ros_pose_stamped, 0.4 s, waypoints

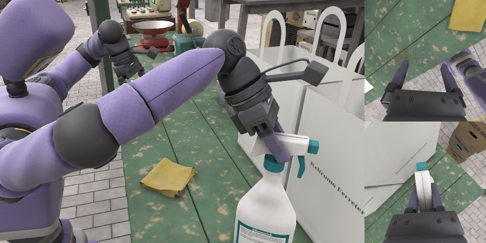R 504 -296 244, 46 -35 -82, -60 -80 0, 24. L 325 166 177, 32 -9 -94, -65 -74 -15, 68. Camera 266 -626 509, 20 85 -49, 97 -24 -2
right_pose: {position: {x: 0.5041, y: -0.2959, z: 0.2442}, orientation: {x: 0.904, y: -0.303, z: 0.285, w: 0.096}}
right_gripper: {position: 0.0239}
left_pose: {position: {x: 0.3250, y: 0.1660, z: 0.1768}, orientation: {x: -0.918, y: 0.360, z: -0.169, w: 0.015}}
left_gripper: {position: 0.0680}

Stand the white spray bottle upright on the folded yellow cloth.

right_pose: {position: {x: 0.5053, y: -0.2962, z: 0.2553}, orientation: {x: 0.904, y: -0.303, z: 0.285, w: 0.097}}
right_gripper: {position: 0.0000}
left_pose: {position: {x: 0.3257, y: 0.1656, z: 0.1765}, orientation: {x: -0.918, y: 0.359, z: -0.169, w: 0.015}}
